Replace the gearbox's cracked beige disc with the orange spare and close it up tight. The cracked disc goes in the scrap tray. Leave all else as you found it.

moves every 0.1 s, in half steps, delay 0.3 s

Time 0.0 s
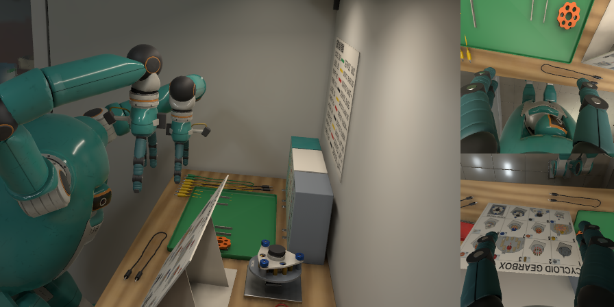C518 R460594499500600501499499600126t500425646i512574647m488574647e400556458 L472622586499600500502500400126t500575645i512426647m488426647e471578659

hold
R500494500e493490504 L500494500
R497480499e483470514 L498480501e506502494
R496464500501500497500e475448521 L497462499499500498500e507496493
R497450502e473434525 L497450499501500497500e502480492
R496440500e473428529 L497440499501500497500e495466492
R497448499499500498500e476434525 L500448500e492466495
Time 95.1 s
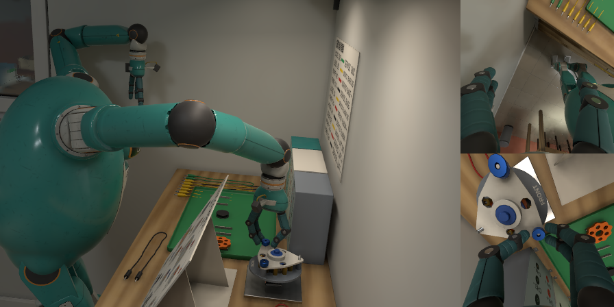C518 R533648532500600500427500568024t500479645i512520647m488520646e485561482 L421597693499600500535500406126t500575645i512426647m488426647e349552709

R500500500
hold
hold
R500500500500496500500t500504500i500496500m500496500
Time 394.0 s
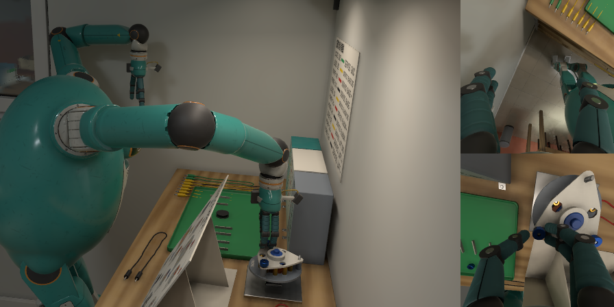C518 R532648533500600500533500406023t500479646i512520647m488519646e485562481 L422598693499600500534500406126t500575645i512426647m488426647e350550709

R500500498500382500500
R499500496498382500500
R500500498500382500500e500500500
R501500498500382500500
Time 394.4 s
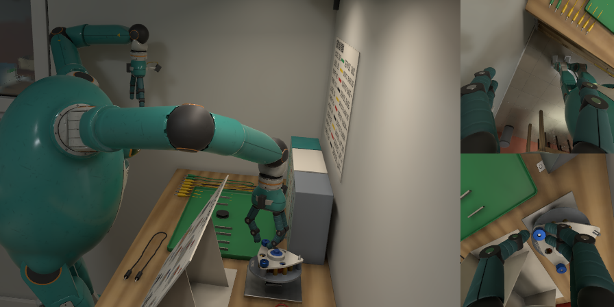C518 R531648533500600500594500467024t500479646i512520647m488520646e484563480 L422598693499600500534500406126t500575645i512426647m488426647e350550709

R501500498500392500500
R500500498500432500500
R502500500500476500500
hold
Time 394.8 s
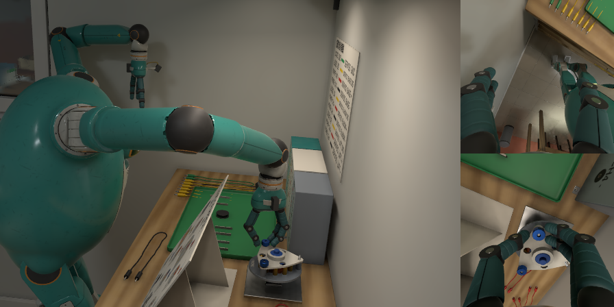C518 R531648532500600500587500550024t500479646i512520647m488520646e484563480 L422598693499600500534500406126t500575645i512426647m488426647e350550709

hold
R498500500500504500500t500505500i500496500m500496500
R498500500500506500500t500506500i500495500m500490500
R500500500500508500500t500506500i500495500m500496500
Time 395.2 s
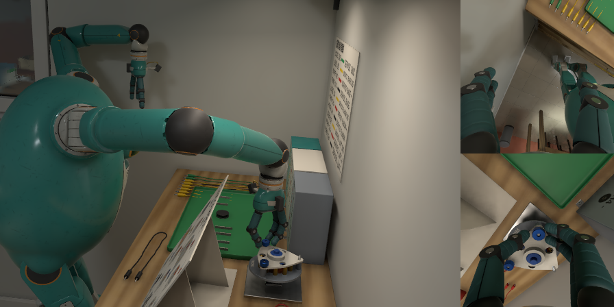C518 R532648532500600500581500559024t500479646i512520647m488520646e484564480 L422598693499600500534500406126t500575645i512426647m488426647e350550709

R500500500500516500500t500506500i500495500m500501500
R498500500500554500500t500501500i500498500m500502500
R498500500500594500500t500505498i500497499m500494499e501492504
R500500502500612500500t500508496i500495497m500489497
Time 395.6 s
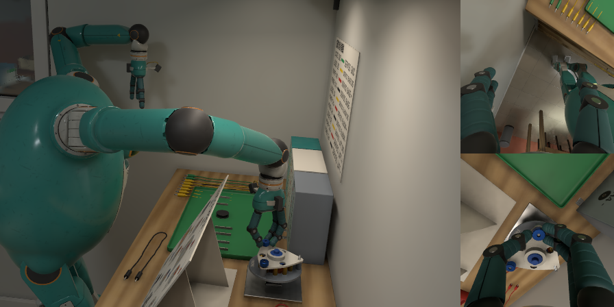C518 R532648532500600500585500552015t500484646i512516647m488517647e484564480 L422598693499600500534500406126t500575645i512426647m488426647e350550709

R500500502500616500500t500509496i500493497m500490497
R500500502500618500500t500510496i500492497
R500500502500618500500i500492497m500492497e501492504
R500500500500618500500
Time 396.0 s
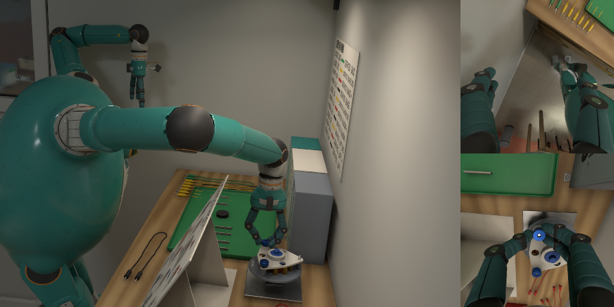C518 R531648533500600500598500478012t500486645i512515646m488515647e484563481 L422598693499600500534500406126t500575645i512426647m488426647e350550709

R500498500500618500500
R500500500500618500500
R500500500500616500500
R500500500500616500500e501492504
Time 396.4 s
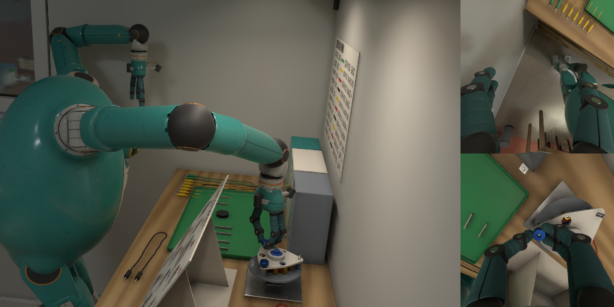C518 R532648533500600500545500411012t500486645i512514646m488515647e485562481 L422598693499600500534500406126t500575645i512426647m488426647e350550709

R500500500500618500500
R500498500500618500500
R500498500500616500500
R500500500500616500500e499490502
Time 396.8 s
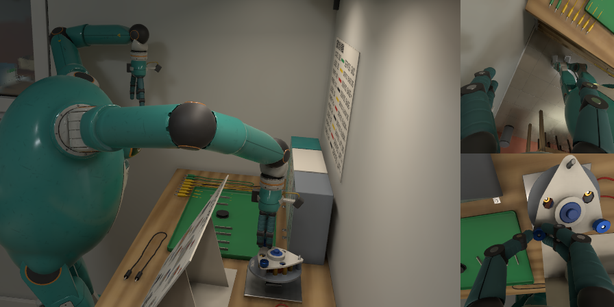C518 R532648533500600500459500409012t500486645i512514646m488515646e485561482 L422598693499600500534500406126t500575645i512426647m488426647e350550709

R498500500500618500500
R498498500500618500500
R498500500502616500500
R498500500502616500500
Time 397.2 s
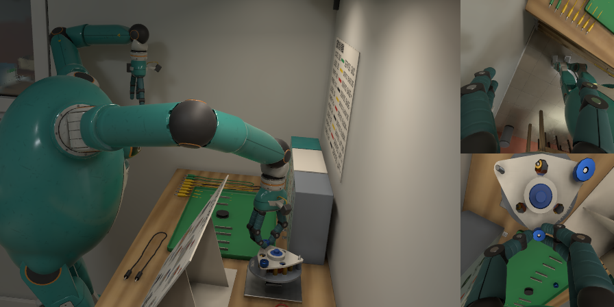C518 R533648533500600500404500473012t500486646i512514646m488515646e485560483 L422597693499600500534500406126t500575645i512426647m488426647e350550709

R498500500500618500500e499490502
R498500500500618500500
R498500500500610500500
R499500502500568500500
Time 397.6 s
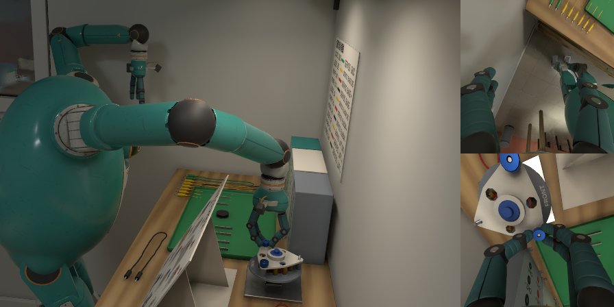C518 R533648532500600500418500557012t500486646i512514646m488515646e485559483 L422597693499600500534500406126t500575645i512426647m488426647e350550709

R500500502502524500500
Rt500509496i500494498m500493498
Rt500510495i500493497m500492497
Rt500508497i500495498m500494498
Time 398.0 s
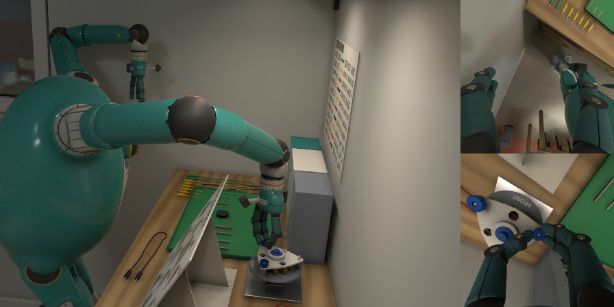C518 R532648532501600500457501590012t500486646i512514646m488515646e485559483 L422598693499600500534500406126t500575645i512426647m488426647e350550709

R500500502500496500500t500503499i500498499m500498499
R500498502500486500500t500499500i500501500m500501500
R501500504500446500500t500498500i500502500m500502500
R503500503500404500500t500497500i500504500m500504500e503500503
R503500503500386500500t500497500i500504500m500505500
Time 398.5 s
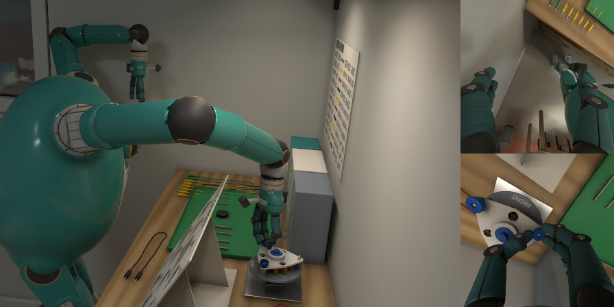C518 R532648532501600500455500590013t500485645i512514646m488515647e484559482 L422598693499600500534500406126t500575645i512426647m488426647e350550709

R500500502498384500500t500497500i500504500m500503500
R500500500498382500500t500497500i500501500
R499500502500382500500i500501500e500504498
R499500502500382500500
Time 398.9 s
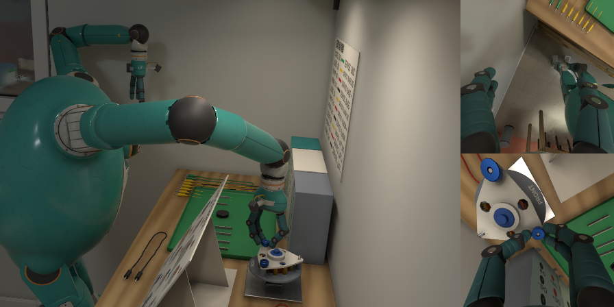C518 R533648533501600500408500540020t500481646i512518646m488519647e485560483 L422598693499600500534500406126t500575645i512426647m488426647e350550709

R499500502500382500500
R498502500498382500500e500500500
R498500500498382500500
R498498500500384500500
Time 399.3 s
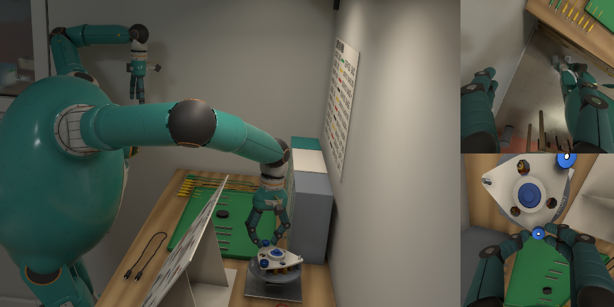C518 R532648533500600500411500454024t500479646i512520646m488520647e485561482 L422597693499600500534500406126t500575645i512426647m488426647e350550709

R498500500500382500500
R498500499500382500500
R498500499500382500500e500500500
R498500499500382500500
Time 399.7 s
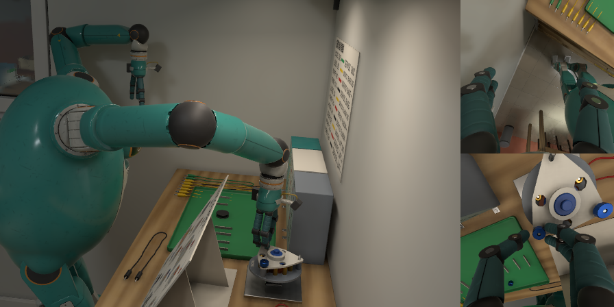C518 R532648533500600500479500402024t500479646i512520646m488520647e485562482 L422598693499600500534500406126t500575645i512426647m488426647e350550709

R498500499500382500500
R497500497498384500500
R500500498498384500500e500500500
R501500498500382500500
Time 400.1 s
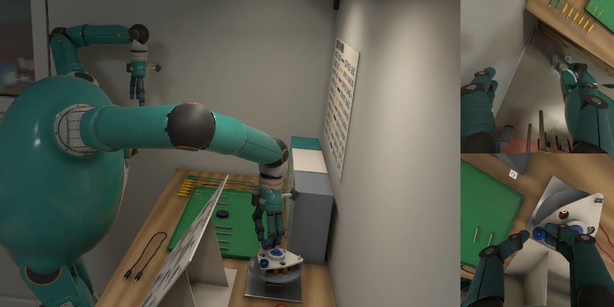C518 R532648533500600500563500422024t500479646i512520646m488520647e484562481 L422598693499600500534500406126t500575645i512426647m488426647e350550709

R501500498500382500500
R500500498498382500500
R501500498500390500500e500500500
R502500500500432500500
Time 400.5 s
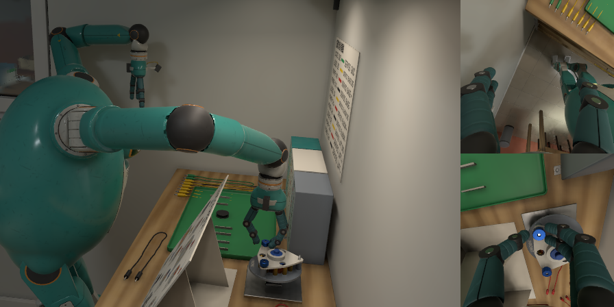C518 R531648532501600500600499499024t500479646i512520646m488520647e484563480 L422598693499600500534500406126t500575645i512426647m488426647e350550709

R500500500500476500500
hold
hold
R500500500500502500500t500505500i500497500m500496500
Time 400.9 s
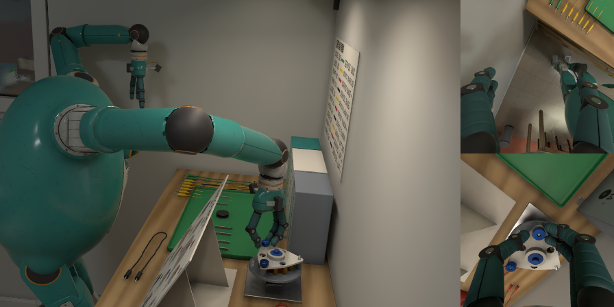C518 R532648532501600500581500558024t500479646i512520646m488520647e484563480 L422598693499600500534500406126t500575645i512426647m488426647e350550709

R500500500500506500500t500506500i500491500m500495500
R500500500500508500500i500496500
R500500500500516500500t500506500i500496500m500498500
R500500500500550500500t500504498i500498499m500497499
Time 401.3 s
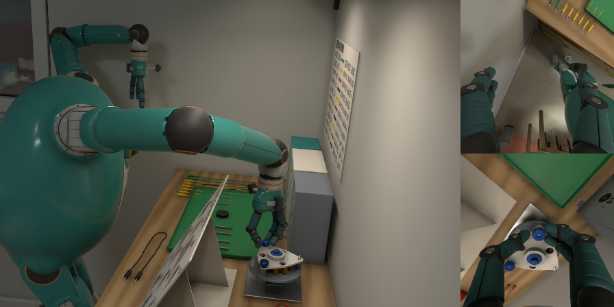C518 R531648532500600500582500557018t500482646i512517646m488517647e484563480 L422598693499600500534500406126t500575645i512426647m488426647e350550709

R500500502500588500500t500512495i500491497m500490497
R500500502500606500500t500519491i500485494m500484494
R500500502500604500500t500518491e501492504
R500500502500588500500t500520490i500485493m500485493
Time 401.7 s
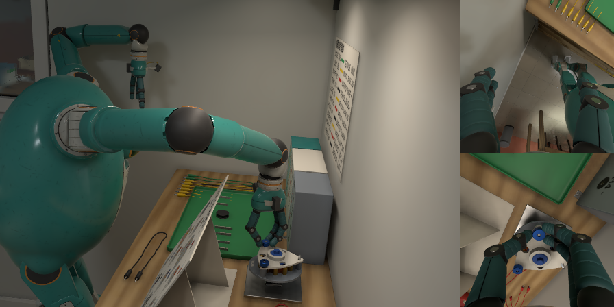C518 R531648532500600500597500523013t500485645i512515646m488516647e484563480 L422598693499600500534500406126t500575645i512426647m488426647e350550709

R500498502500570500500
R500498500502560500500
R500498500502558500500m500486494
R500498500500558500500
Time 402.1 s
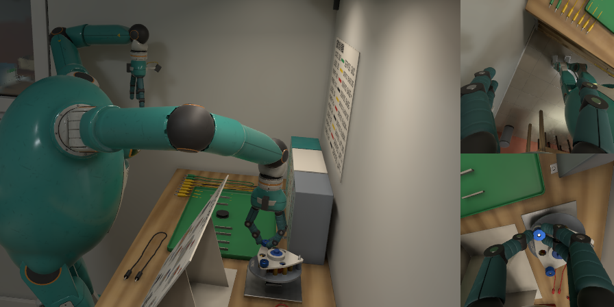C518 R531648533500600500591500458011t500486645i512514646m488514646e484562481 L422598693499600500534500406126t500575645i512426647m488426647e350550709

R500498502500558500500
R500498502500558500500
R500498502500558500500e501492504
R500498500500558500500
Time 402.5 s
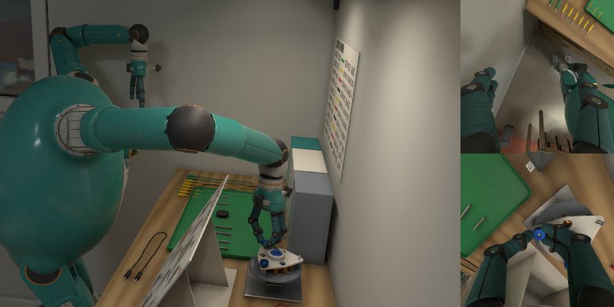C518 R532648533500600500565500424011t500486645i512514646m488514646e484563481 L422598693499600500534500406126t500575645i512426647m488426647e350550709

R500498500500558500500
R500498500500558500500
R500498500500558500500
R500498500500558500500
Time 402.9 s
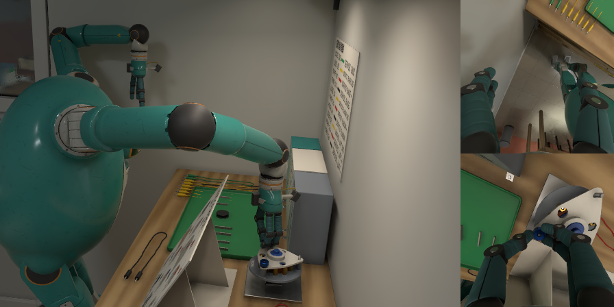C518 R532648533500600500526500403011t500486645i512514646m488514646e485562481 L422598693499600500534500406126t500575645i512426647m488426647e350550709

R500498500500558500500
R500498500500558500500e501492504
R500498500500558500500
R500498500500558500500
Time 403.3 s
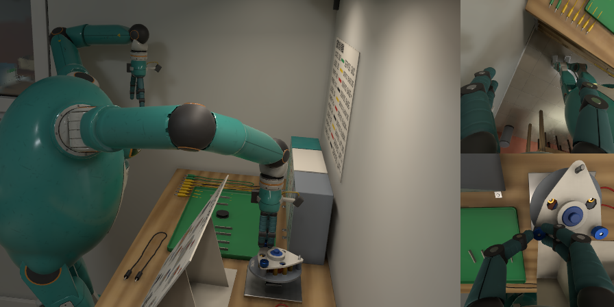C518 R532648533500600500482500402011t500486645i512514646m488514646e485562481 L422598693499600500534500406126t500575645i512426647m488426647e350550709

R500498500500558500500
R500498500500558500500
R500498500500560500500
R500498500500560500500
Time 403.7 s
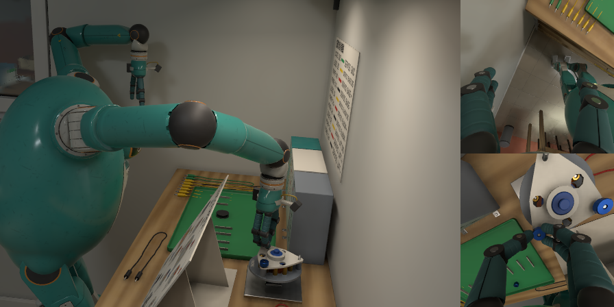C518 R532648533500600500442500418011t500486645i512514646m488514646e485561482 L422598693499600500534500406126t500575645i512426647m488426647e350550709

R498498500500558500500
R498498500500558500500e499492502
R498498500500558500500
R498498500500558500500
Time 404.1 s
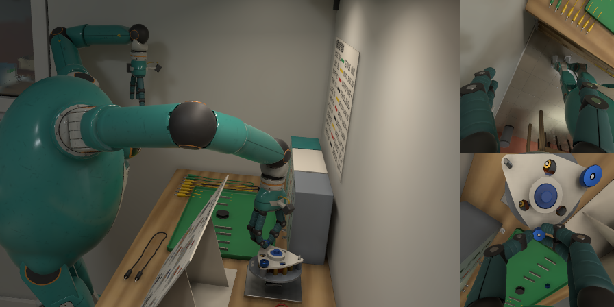C518 R533648533500600500413500451011t500486645i512514646m488514646e485561482 L422598693499600500534500406126t500575645i512426647m488426647e350550709

R498498500500558500500
R499498502500558500500
R499498504502558500500i500488495m500485494
R499498504502558500500
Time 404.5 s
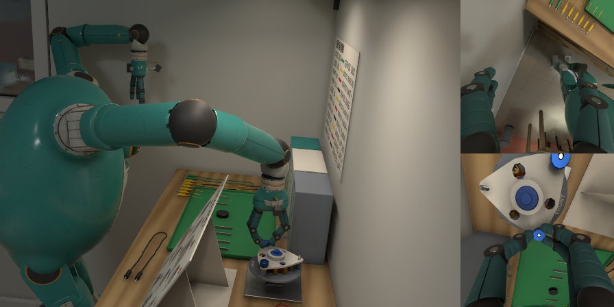C518 R533648532500600500400500493010t500486645i512512645m488515646e485560482 L422598693499600500534500406126t500575645i512426647m488426647e350550709

R499498504500556500500e501492504
R500500502500482500500
Ri500490496m500483493
R500500502500484500500
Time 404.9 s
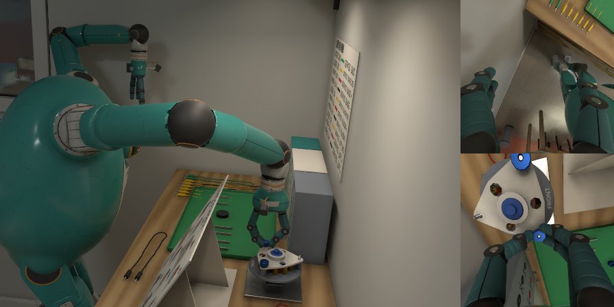C518 R533648532500600500406500535010t500486645i512511645m488516646e485560482 L422597693499600500534500406126t500575645i512426647m488426647e350550709

hold
hold
hold
Rt500511495i500493497m500490496
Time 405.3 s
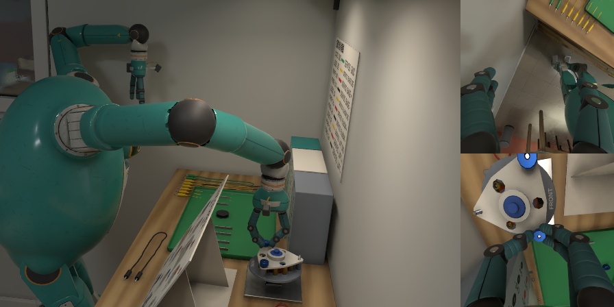C518 R533648532500600500402500519011t500486645i512512645m488516646e485560482 L422598693499600500534500406126t500575645i512426647m488426647e350550709

R500498502t500502499i500499499m500498499
Rt500499500i500501500m500501500
Rt500498500i500502500m500502500
Rt500497500i500503500m500503500
Rt500493500i500507500m500506500
Rt500492500i500509500m500508500
Ri500509500m500505500
Ri500505501m500501500
Ri500502501
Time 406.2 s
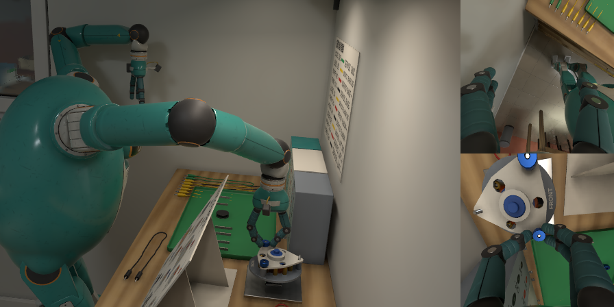C518 R533648532500600500402500518021t500481645i512517646m488521646e485560482 L422598693499600500534500406126t500575645i512426647m488426647e350550709

R500494498
R498480500i500499500
R499470504500498500500
R503470514500496500500
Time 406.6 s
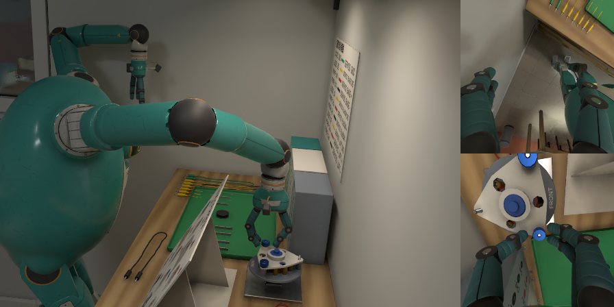C518 R533648532500600500402500518030t500476645i512524647m488523646e485560482 L422598693499600500534500406126t500575645i512426647m488426647e350550709

R499478531500494500500
R483488558500488500500
R462494579500482500500
R443500594500478500500
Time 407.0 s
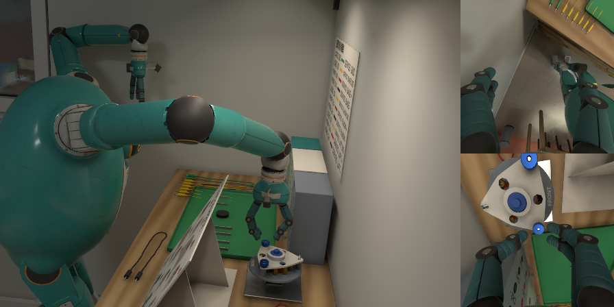C518 R533642534500600500401500516030t500476645i512523646m488523646e485558483 L422598693499600500534500406126t500575645i512426647m488426647e350550709

R429504599500476500500
R424510601500474500500e530492556
R421516599500476500500
R418520596500476500500
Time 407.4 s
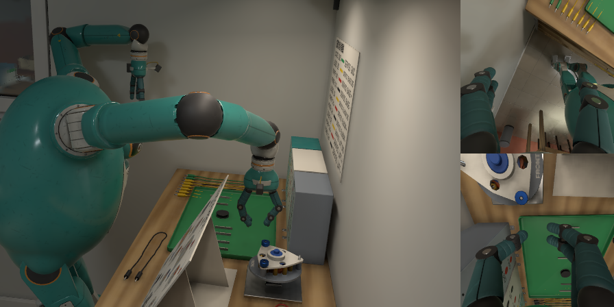C518 R523642552500600500400500502030t500476645i512523646m488523646e490557491 L422598693499600500534500406126t500575645i512426647m488426647e350550709

R415528591500476502500
R414536587500478502500e531512587
R416546578500478500500e528518592
R424556562502480500500e522528583
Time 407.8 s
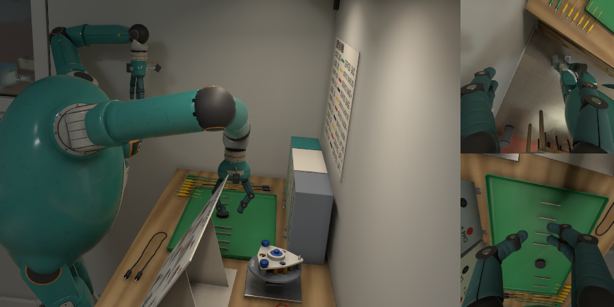C518 R505645573501600500401501483030t500476645i512523646m488523646e497558507 L422598693499600500534500406126t500575645i512426647m488426647e350550709

R436560540502484500500
R458550521500488500500
R477534508500492500500
R492516502
